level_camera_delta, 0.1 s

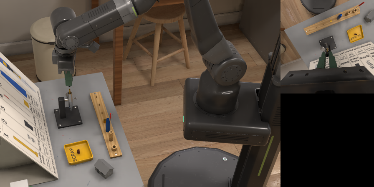R -183 1019 1132, 0 100 0, 2 0 -100, 10. Camera 1991, 3 69 73, 100 -5 0

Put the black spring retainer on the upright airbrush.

R500506500500500500490
